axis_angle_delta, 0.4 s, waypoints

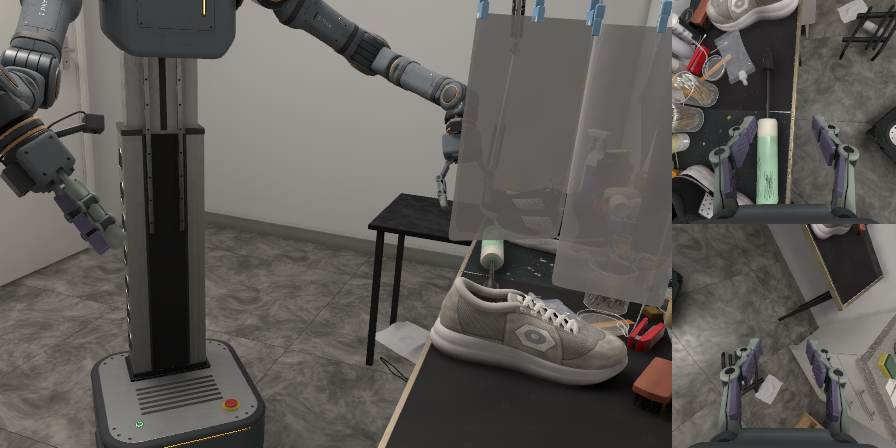R 675 -204 180, 28 55 -79, 89 16 43, 60. L 520 495 137, 55 -21 -81, -62 -75 -23, 74. Camera 1476 -263 464, -85 42 -31, 42 90 6

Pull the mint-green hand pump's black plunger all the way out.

done
